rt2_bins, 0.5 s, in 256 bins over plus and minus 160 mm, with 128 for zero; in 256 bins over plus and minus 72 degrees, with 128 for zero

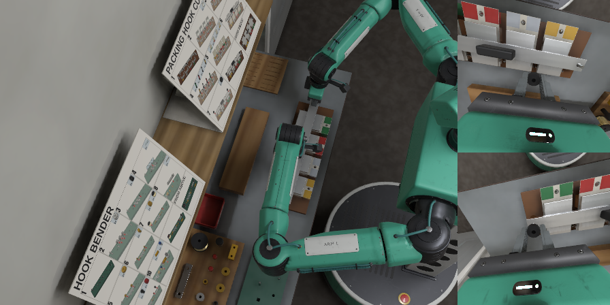R 464 -248 78, 0 0 -100, -1 100 0, 27. L 496 25 87, 1 -1 -100, -1 100 -1, 25. Base. Camera 387 742 1755, 17 -38 -91, -95 -31 -4

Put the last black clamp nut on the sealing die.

0 129 129 128 128 128 128 231 103 201 125 128 128 128 232 128 128 128
